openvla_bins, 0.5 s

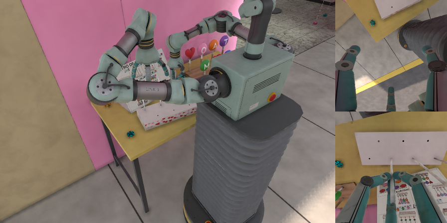R 49 -201 1370, 4 75 66, -99 -3 10, 4, tips 0 -9 147, 11 6 147, -7 4 147. L -73 -133 938, 4 75 66, 84 -38 38, 142, tips 0 82 147, 71 -41 147, -71 -41 147. Base. Camera 988, -4 -75 -66

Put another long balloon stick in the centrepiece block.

128 136 136 128 128 128 0 128 128 128 128 128 128 128 128 128 128 128 128 128 128 128 255 128 128 128 128 128 128 128 128 128 128 128 128
